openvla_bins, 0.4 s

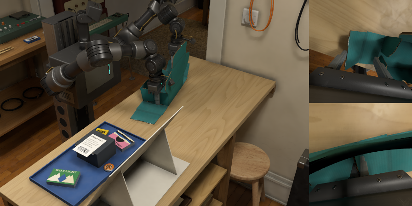R 18 -6 1813, 7 84 54, -40 52 -75, 2. L 118 -217 2010, 0 86 52, -40 47 -79, 80. Base. Camera 1879, -1 -83 -56

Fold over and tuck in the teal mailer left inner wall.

128 128 128 128 128 128 1 139 111 153 99 126 130 112 128 128 128
